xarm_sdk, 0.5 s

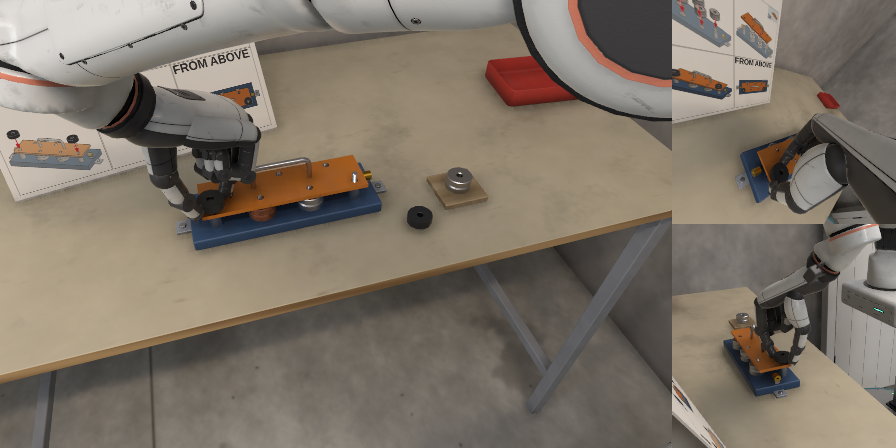R 640 341 71, 0 0 -100, 51 -86 0, 16, tips 23 40 177, 21 91 178, 9 63 89, -14 60 80, -31 60 72. Camera 139 359 507, 65 -25 -72, -36 -93 0
arm.set_servo_cartesian([640.5, 340.7, 71.1, -180.0, 0.2, 30.9])
arm.set_gripper_position(99)
arm.move_thumb(22.9, 40.1, 176.8)
arm.move_index(21.4, 91.3, 177.9)
arm.move_middle(9.4, 63.4, 89.1)
arm.move_ring(-14.0, 60.1, 79.6)
arm.move_little(-31.1, 59.8, 72.1)

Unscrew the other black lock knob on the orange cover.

arm.set_servo_cartesian([640.0, 340.8, 72.8, -179.7, 0.1, 48.4])
arm.set_gripper_position(8)
arm.move_thumb(20.9, 50.1, 173.8)
arm.move_index(22.7, 81.6, 175.5)
arm.move_middle(9.4, 63.9, 89.1)
arm.move_ring(-14.6, 60.8, 79.1)
arm.move_little(-30.4, 59.5, 72.4)
